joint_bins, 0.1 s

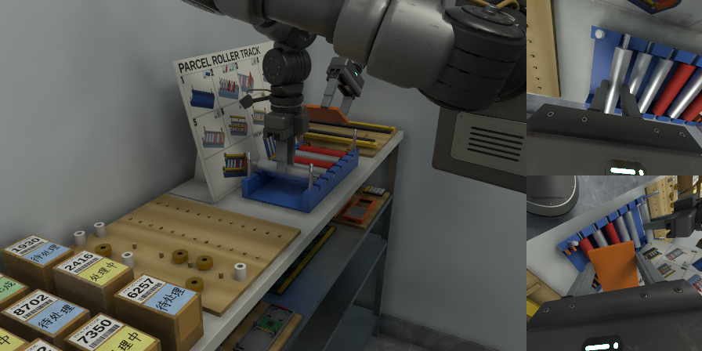R joints 113 28 -126 107 -21 26 -5, 499 -54 966, -12 63 -77, -4 77 64, 71. L joints 108 23 -114 118 -67 7 20, 455 161 896, 0 0 -100, 29 -96 0, 24. Torso joints 680. Camera -162 825 1247, 66 -64 -38, -70 -72 0

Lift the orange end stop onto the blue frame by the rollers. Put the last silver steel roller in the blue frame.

128 126 128 128 129 131 119 142 128 128 128 128 128 128 128 33 128
